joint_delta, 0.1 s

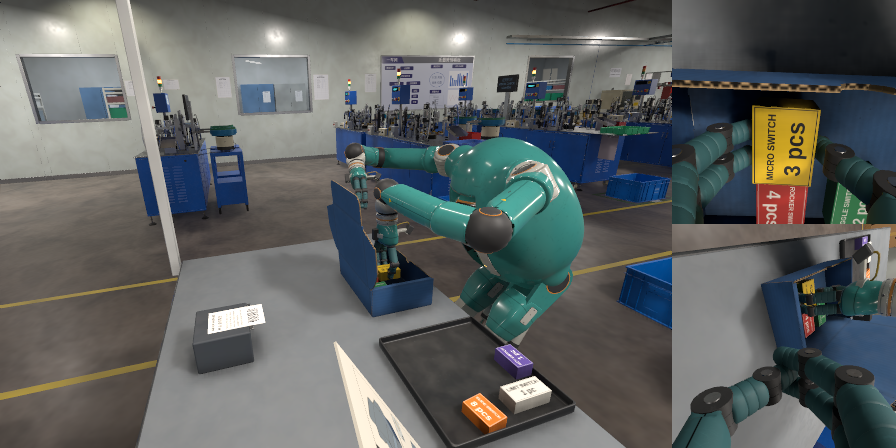R joints 88 73 -45 115 112 -58 -27, 484 -60 967, 7 74 -67, 6 67 74, 0, tips 0 2 141, 12 0 144, -12 0 144. L joints 92 64 -57 114 87 -96 -13, 467 171 836, 0 0 -100, -12 99 0, 40, tips 0 29 145, 12 -28 147, -12 -29 147. Torso joints 378. Base. Camera 752 1057 1304, -15 -93 -33, -99 17 -3

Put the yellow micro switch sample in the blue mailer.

Rt500514491i500487493m500486492 L489498495500487510499486t500489497i500510498m500508498 B500500500
